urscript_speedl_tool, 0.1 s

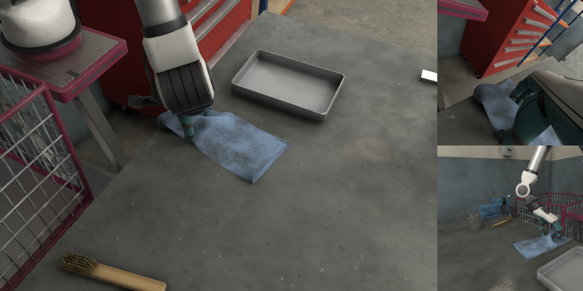R -55 562 549, 0 100 1, 7 -1 100, 50, tips 16 20 124, 21 84 126, 4 86 125, -12 86 122. Camera 578, 0 75 66, 100 0 0

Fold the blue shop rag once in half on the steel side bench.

speedl(in_tool([0.002, 0.012, -0.001, 0.00, 0.00, 0.00]), a=5)
rq_move(193)
set_thumb([-0.006, -0.017, 0.004])
set_index([-0.002, -0.021, 0.000])
set_middle([0.000, -0.039, 0.003])
set_ring([0.000, -0.064, 0.000])
